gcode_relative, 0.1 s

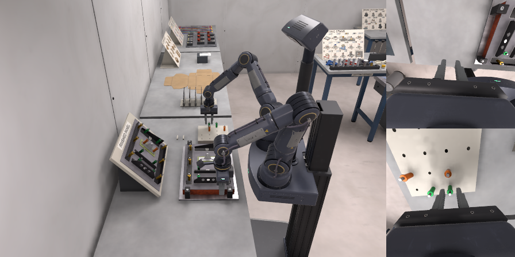R 435 -436 914, 0 0 -100, 99 13 0, 28. L 299 355 1074, 0 0 -100, 13 -99 0, 22. Base. Camera 255 1279 1966, 14 -83 -54, -99 -15 -3

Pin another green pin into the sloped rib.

T1 G91 G1 X0.3 Y-0.2 Z-1.0
